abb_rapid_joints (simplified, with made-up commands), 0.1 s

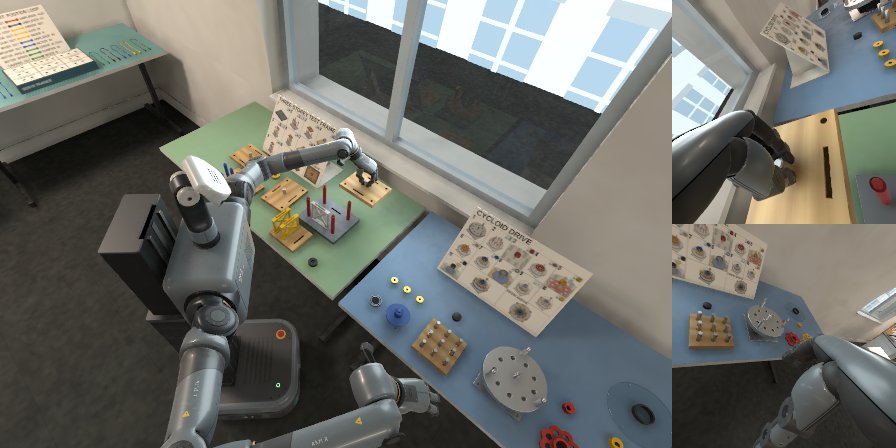R joints 69 108 -66 105 -83 54 -162, 539 -360 304, 0 0 -100, 100 0 0, 96, tips 17 -13 122, 29 106 123, 6 107 125, -18 107 121. L joints 4 64 13 100 72 -72 -10, 546 503 184, 1 0 -100, -97 25 -1, 5, tips 17 -36 123, 24 -58 124, 6 -58 125, -14 -42 56. Torso joints 590. Base. Camera 337 -547 1207, 5 63 -78, 100 -5 3
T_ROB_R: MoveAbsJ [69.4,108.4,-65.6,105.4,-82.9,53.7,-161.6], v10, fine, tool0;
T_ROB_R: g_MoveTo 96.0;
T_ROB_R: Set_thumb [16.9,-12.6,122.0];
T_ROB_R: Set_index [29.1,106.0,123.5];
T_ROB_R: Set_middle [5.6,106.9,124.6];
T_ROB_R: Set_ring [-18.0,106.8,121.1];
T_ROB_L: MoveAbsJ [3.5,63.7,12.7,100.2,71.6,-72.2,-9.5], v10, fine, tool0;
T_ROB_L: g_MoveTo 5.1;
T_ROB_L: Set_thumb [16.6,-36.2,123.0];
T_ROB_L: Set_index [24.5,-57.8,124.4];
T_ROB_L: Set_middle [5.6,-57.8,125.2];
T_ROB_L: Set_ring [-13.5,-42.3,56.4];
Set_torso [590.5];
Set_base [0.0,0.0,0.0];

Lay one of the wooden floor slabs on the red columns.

T_ROB_R: MoveAbsJ [69.3,108.6,-65.6,105.5,-82.8,53.6,-161.7], v10, fine, tool0;
T_ROB_L: MoveAbsJ [-6.0,63.5,22.4,110.7,73.1,-74.9,-6.7], v500, fine, tool0;
T_ROB_L: g_MoveTo 0.0;
T_ROB_L: Set_thumb [20.6,-66.4,108.2];
T_ROB_L: Set_index [23.5,-41.7,117.3];
T_ROB_L: Set_middle [5.6,-41.5,117.0];
T_ROB_L: Set_ring [-13.4,-42.4,56.3];
